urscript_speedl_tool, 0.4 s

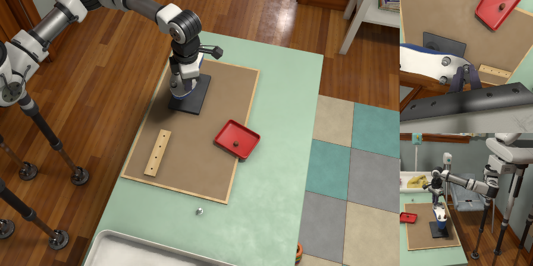R -34 872 690, 0 100 0, 24 0 -97, 15. Camera 1051, 0 86 51, 100 0 0

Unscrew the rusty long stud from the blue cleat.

speedl(in_tool([0.000, 0.000, 0.000, 0.00, 0.00, 0.00]), a=5)
rq_move(186)
